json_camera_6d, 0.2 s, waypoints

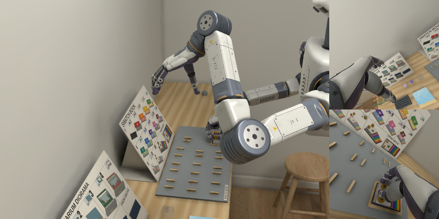R 244 131 1992, 3 90 43, -95 -11 30, 21, tips 15 29 124, 23 65 125, 6 65 125, -10 40 66, -22 39 59. L 36 -59 1222, 2 91 43, 98 7 -18, 96, tips 15 12 123, 21 -106 124, 4 -106 125, -13 -107 122, -28 -104 102. Base. Camera 1015, -2 -91 -42
{"right": {"position": [0.244, 0.131, 1.992], "rotation": [-0.321, 0.415, -0.851, -0.947, -0.112, 0.302], "gripper": 0.021, "thumb": [0.015, 0.029, 0.124], "index": [0.023, 0.065, 0.125], "middle": [0.006, 0.065, 0.125], "ring": [-0.010, 0.040, 0.066], "little": [-0.022, 0.039, 0.059]}, "left": {"position": [0.036, -0.059, 1.222], "rotation": [0.190, -0.420, 0.887, 0.982, 0.066, -0.178], "gripper": 0.096, "thumb": [0.015, 0.012, 0.123], "index": [0.021, -0.106, 0.124], "middle": [0.004, -0.106, 0.125], "ring": [-0.013, -0.107, 0.122], "little": [-0.028, -0.104, 0.102]}, "base": [0.000, 0.000, 0.000]}

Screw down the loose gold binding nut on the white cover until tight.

{"right": {"position": [0.246, 0.128, 1.995], "rotation": [0.436, 0.376, -0.818, -0.900, 0.207, -0.384], "gripper": 0.021, "thumb": [0.014, 0.028, 0.124], "index": [0.023, 0.064, 0.126], "middle": [0.006, 0.065, 0.125], "ring": [-0.010, 0.040, 0.066], "little": [-0.021, 0.039, 0.059]}, "left": {"position": [0.035, -0.058, 1.223], "rotation": [0.189, -0.420, 0.888, 0.982, 0.065, -0.179], "gripper": 0.096, "thumb": [0.015, 0.012, 0.123], "index": [0.021, -0.106, 0.124], "middle": [0.004, -0.106, 0.125], "ring": [-0.013, -0.107, 0.122], "little": [-0.028, -0.104, 0.102]}, "base": [0.000, 0.000, 0.000]}
